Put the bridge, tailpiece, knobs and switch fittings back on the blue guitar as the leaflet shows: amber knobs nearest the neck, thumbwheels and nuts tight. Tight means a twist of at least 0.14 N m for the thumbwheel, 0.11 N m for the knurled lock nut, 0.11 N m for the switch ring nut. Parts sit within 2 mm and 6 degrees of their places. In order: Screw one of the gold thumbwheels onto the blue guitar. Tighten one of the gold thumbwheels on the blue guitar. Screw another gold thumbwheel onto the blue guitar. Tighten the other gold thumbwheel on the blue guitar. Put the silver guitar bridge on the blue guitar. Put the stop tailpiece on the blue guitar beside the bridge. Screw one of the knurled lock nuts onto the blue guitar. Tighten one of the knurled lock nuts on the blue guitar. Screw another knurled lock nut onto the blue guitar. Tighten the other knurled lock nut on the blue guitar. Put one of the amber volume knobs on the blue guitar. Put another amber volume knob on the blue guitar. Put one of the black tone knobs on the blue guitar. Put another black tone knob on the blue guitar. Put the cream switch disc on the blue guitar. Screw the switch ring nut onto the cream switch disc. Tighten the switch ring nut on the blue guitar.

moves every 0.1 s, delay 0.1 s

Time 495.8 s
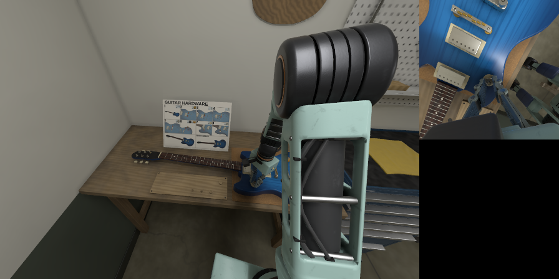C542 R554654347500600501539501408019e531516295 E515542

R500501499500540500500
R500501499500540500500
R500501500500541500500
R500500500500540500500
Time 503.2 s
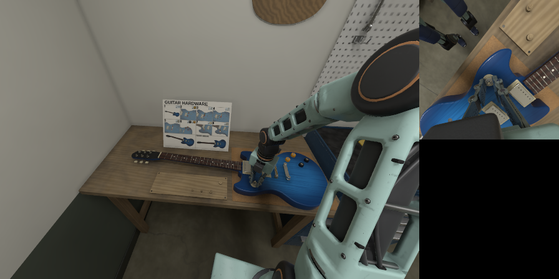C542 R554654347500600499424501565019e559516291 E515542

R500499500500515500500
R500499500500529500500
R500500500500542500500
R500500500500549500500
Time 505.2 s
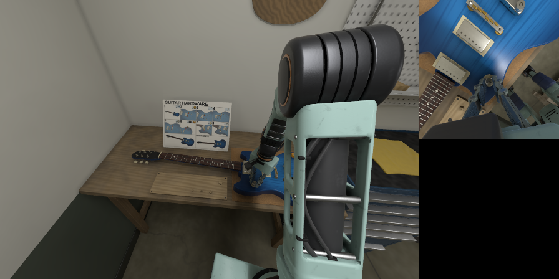C542 R554654347500600501554501416019e532516296 E515542

R501500501500550499500
R501500501500549500500
R501499501500550500500e481506503
R501499501500550500500
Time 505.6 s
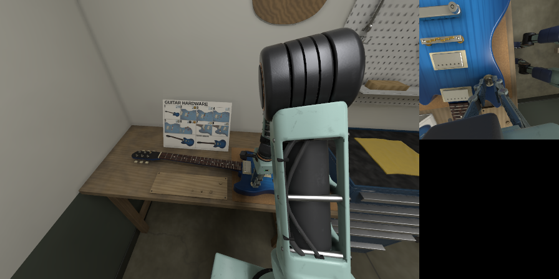C542 R554654347500600501491501400019e527517297 E515542

R501499501500550499500
R501499501500550499500
R501499500500550499500
R501499501500549500500
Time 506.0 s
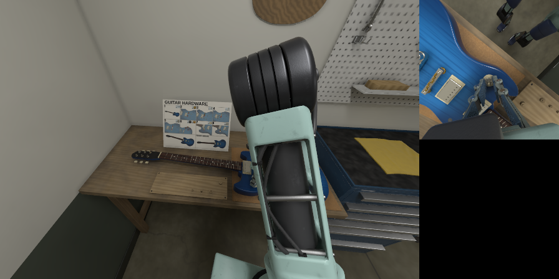C542 R554654347501600500419501441019e517521298 E515542

R501499501500550500500
R500499501500550499500
R500499500500548499500
R500499500500537500500
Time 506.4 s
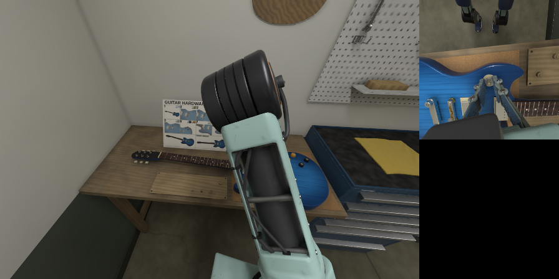C542 R554654347501600499401501511019e509525300 E515542

R500499500500525500500
R500499500500512500500
hold
hold
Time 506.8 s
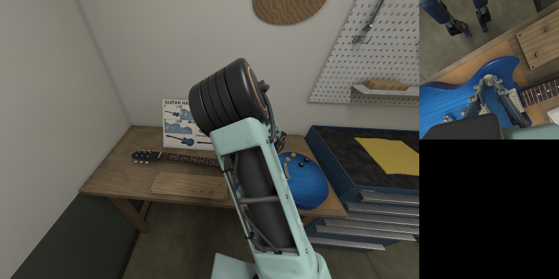C542 R554654347500600499406500534019e507527300 E515542

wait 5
R499499500500500500514
R499499500500500500508
hold
R500500500
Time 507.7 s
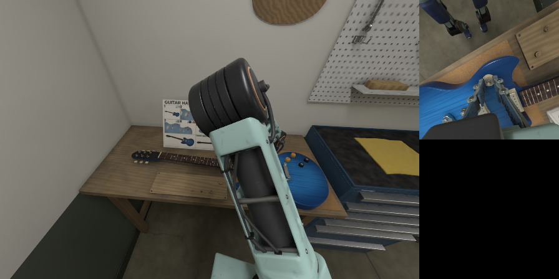C542 R554654347500600499406500534028e507527300 E515542

hold
R500500499500494500500e498501500
R500499499500486500500
R501499499500471500500
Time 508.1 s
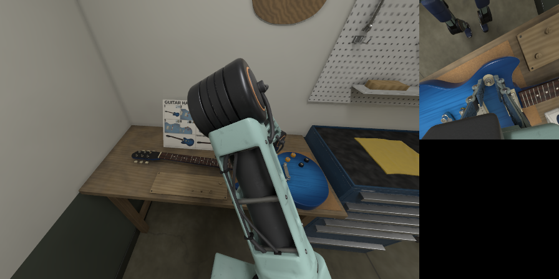C542 R554654347500600499403500524027e507526300 E515542

R501500500500456499500
R501500500500448500500
R500499501500446500500
R500499501500447500500
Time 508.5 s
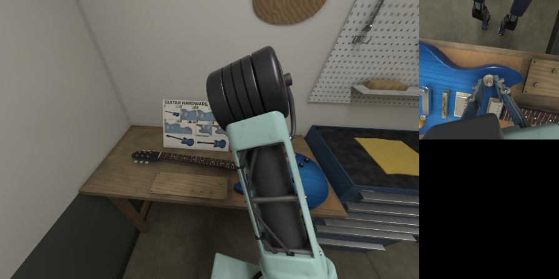C542 R554654348501600500412501453027e515522298 E515542

R499500500500447500500
R499500500500447500500
R500500499500447500500
R500500500500446500500
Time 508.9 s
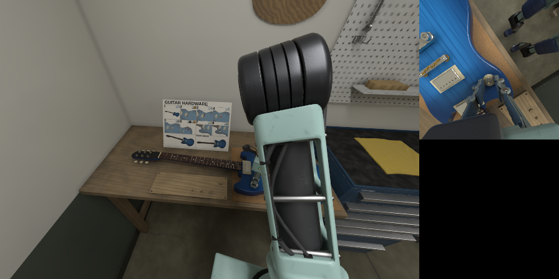C542 R554654347501600501472501404027e523518297 E515542

R500500500500447500500
R501500500500446500500
R501500500500447500500
R500500500500448500500
